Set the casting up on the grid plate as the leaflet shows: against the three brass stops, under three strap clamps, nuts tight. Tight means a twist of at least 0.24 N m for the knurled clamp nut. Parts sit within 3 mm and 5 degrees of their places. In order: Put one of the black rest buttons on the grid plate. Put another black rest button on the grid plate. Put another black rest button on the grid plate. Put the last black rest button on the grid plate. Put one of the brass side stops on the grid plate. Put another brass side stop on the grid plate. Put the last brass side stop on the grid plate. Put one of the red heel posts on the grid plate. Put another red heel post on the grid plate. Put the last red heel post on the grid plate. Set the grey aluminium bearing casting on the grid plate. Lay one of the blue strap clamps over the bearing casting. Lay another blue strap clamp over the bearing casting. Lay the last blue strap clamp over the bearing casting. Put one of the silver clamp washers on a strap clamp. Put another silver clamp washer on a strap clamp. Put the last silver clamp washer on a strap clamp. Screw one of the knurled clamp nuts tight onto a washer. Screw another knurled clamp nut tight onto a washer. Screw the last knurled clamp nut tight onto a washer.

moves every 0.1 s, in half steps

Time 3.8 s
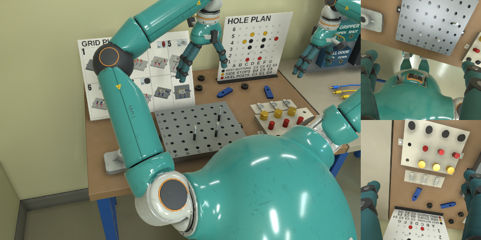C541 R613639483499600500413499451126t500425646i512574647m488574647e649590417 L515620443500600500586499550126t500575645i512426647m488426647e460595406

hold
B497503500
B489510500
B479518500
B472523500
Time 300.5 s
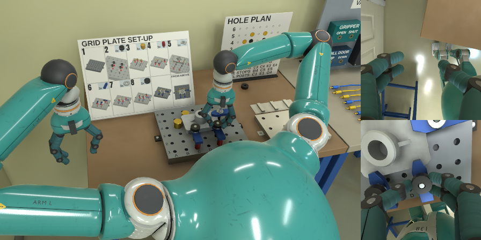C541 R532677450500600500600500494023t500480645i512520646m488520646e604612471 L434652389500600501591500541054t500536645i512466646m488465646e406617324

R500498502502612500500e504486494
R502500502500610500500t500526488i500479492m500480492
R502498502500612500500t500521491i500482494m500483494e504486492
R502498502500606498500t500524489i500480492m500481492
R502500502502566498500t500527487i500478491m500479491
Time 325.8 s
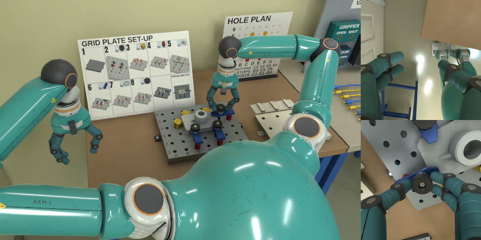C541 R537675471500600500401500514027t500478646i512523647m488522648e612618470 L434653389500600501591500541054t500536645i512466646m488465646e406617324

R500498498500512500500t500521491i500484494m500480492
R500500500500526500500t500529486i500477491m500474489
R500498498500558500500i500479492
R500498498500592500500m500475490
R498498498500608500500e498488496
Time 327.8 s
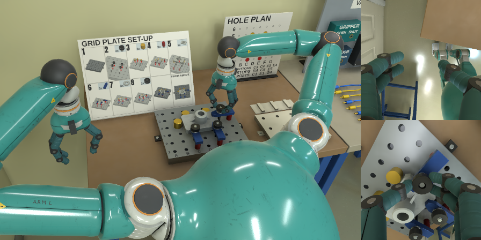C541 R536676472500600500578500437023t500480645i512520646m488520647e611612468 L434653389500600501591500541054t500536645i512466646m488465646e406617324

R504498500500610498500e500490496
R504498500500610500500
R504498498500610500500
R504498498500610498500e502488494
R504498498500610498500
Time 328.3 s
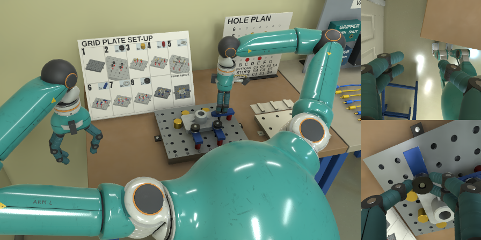C541 R536676472500600500485500401023t500480645i512520646m488520647e611609467 L434653389500600500591500541054t500536645i512466646m488465646e406617324

R504498498500612498500
R504498498500612500500
R502498496500610500500e500488494
R502498496500610500500
R502498496500604500500
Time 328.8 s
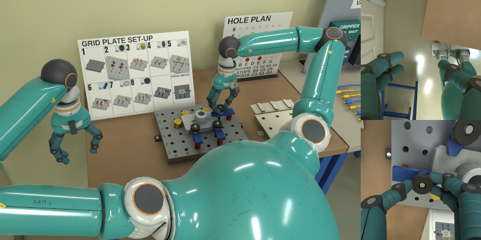C541 R537676472500600500407500463023t500480645i512520646m488520647e612607465 L434653389500600501591500541054t500536645i512466646m488465646e406617324

R502498498500564500500
R500498498500522500500
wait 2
Rt500521491i500484495m500481493
Rt500507498i500495499m500493498
R500498498500494500500t500499500i500501500m500501500
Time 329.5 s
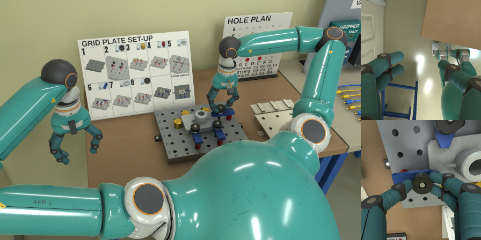C541 R537676472500600500402500481024t500480645i512521646m488521647e612607465 L434653389500600501591500541054t500536645i512466646m488465646e406617324

R500498498500482500500t500498500i500502500m500502500
R500500500500446500500t500497500i500503500m500503500e498500500
R500500502500408500500i500503500m500503500
R500500502500392500500t500498500
R500500502500390500500i500500499e498506504
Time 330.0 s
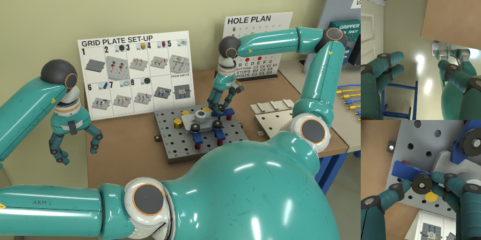C541 R537676472500600500430500429031t500476645i512524646m488525647e612608466 L434653389500600501591500541054t500536645i512466646m488465646e406617324

R500500500500388500500t500498500i500501500
R498500500500388500500
R498502500498388500500
R498500500500388500500t500499500e496504502
R500500500500388500500
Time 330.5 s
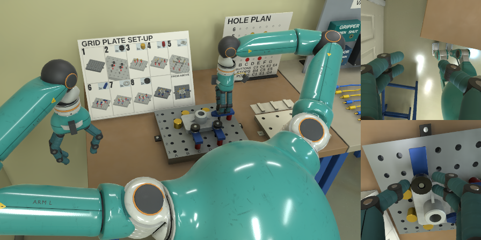C541 R536676472500600500528500404034t500474645i512525646m488525647e612610467 L434653389500600500591500541054t500536645i512466646m488465646e406617324

R500498498500388500500
R498500500500388500500
R498502500500388500500e498506504
R500500498500390500500
R500498498498390500500
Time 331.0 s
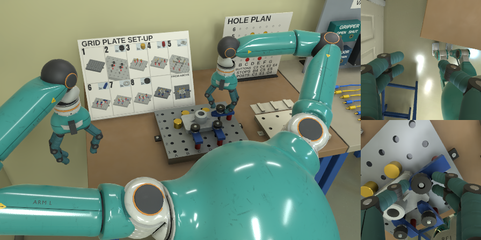C541 R536676472500600500597500477034t500473645i512525646m488525647e611613468 L434652389500600501591500541054t500536645i512466646m488465646e406617324

R500500498498390500500e500504502
R500500498500390500500
R500500498500390502500
R500500500498388500500e502506502
R502500500498388500500
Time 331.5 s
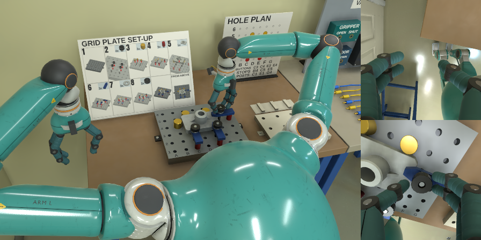C541 R536676471500600500568500573034t500473645i512525646m488525647e612614469 L434653389500600500591500541054t500536645i512466646m488465646e406617324

R502500498500388500500
R502500500500388500500e502506502
R500500500498388500500
R500500500498390500500
R502500500500388500500e504504500
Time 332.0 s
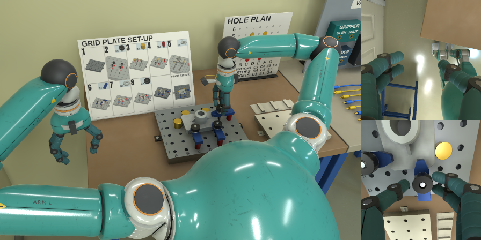C541 R536676471500600500469500595034t500473645i512525646m488525647e612617470 L434653389500600501591500541054t500536645i512466646m488465646e406617324

R502500502500388500500
R500500502498388500500
R500500502498388500500
R500500502498396500500e502506502
R500500500500436500500
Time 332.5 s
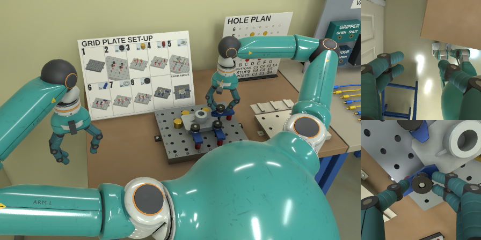C541 R537676472500600500402500522034t500473645i512525646m488525647e612619470 L434653389500600501591500541054t500536645i512466646m488465646e406617324

R500500498500478500500
hold
hold
R500500502t500504500i500496500m500494499
Rt500505500
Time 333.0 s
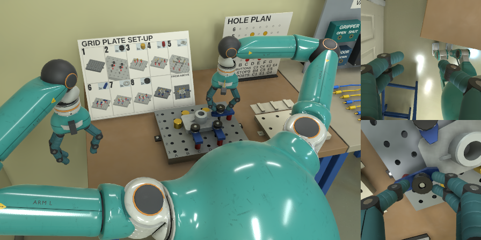C541 R537676472500600500401500512031t500475645i512524646m488523647e612619470 L434653389500600501591500541054t500536645i512466646m488465646e406617324

R502500500500502500500i500496500m500494499
R502502500500504500500t500505500i500496500m500499500
R500502500500512500500t500504499i500497499m500496499
R500500500500526500500t500515494i500488496m500487495
R500500500500560500500t500524489i500481493m500479492
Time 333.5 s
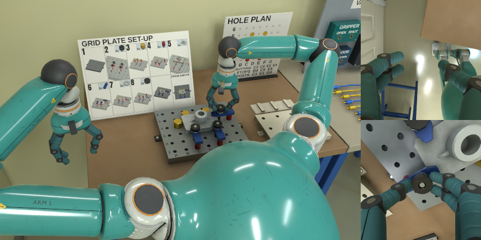C541 R537676472500600500404500528024t500479645i512521646m488521646e612619470 L434653389500600501591500541054t500536645i512466646m488465646e406617324

R500500500502592500500t500519492i500485495m500483494e502490496
R500500500502608500500t500519492i500485495m500483495
R500500500500610500500
R500500500500610500500t500522491i500483494m500481494e500490496
R500500500502612500500t500523489i500481493m500480492
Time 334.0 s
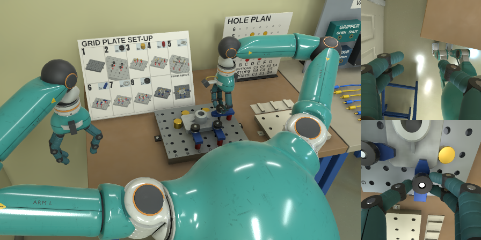C541 R536676471500600500473500596023t500480645i512520646m488520646e612617469 L434653389500600500591500541054t500536645i512466646m488465646e406617324

R500500500502612500500t500526487i500479492m500479491
R500500502500610500500t500527487m500478491e500494498
R500498502500610500500i500479492
R500498502500612500500e498490496
R500500502500612500500
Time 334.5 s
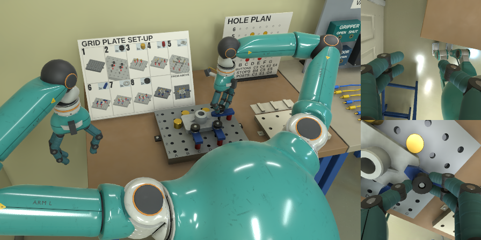C541 R536676471500600500571500571023t500480645i512520646m488520646e612615469 L434653389500600500591500541054t500536645i512466646m488465646e406617324

R500500502502610500500
R502498502502610500500e498490496
R502498502500612500500
R502500502500610500500
R502498502500608498500e500488496
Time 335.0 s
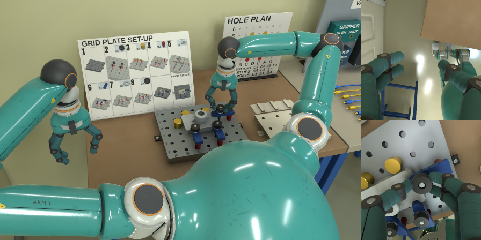C541 R536676472499600500597501475023t500480645i512520646m488520646e612613468 L434653389500600501591500541054t500536645i512466646m488465646e406617324

R502498502500610498500
R502500502500610500500
R504500502500610500500e502494496
R504498502500610500500
R504498500500612498500
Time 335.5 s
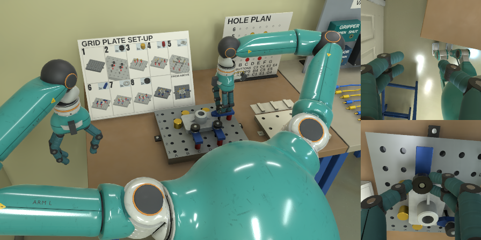C541 R536676472499600500527500404023t500480645i512520646m488520646e612611467 L434653389500600501591500541054t500536645i512466646m488465646e406617324

R504500500500612498500e498486494
R504500500500610498500
R504498500500610500500
R502498500500610500500
R502500498500610498500e498486494
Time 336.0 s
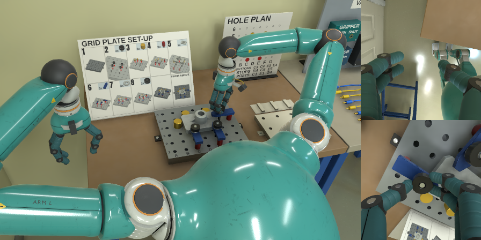C541 R537676472500600500430499429023t500480645i512520646m488520646e612609466 L434653389500600501591500541054t500536645i512466646m488465646e406617324

R502500498500612498500
R502498498500604500500
R502498500500564500500
R500500500500522500500
hold
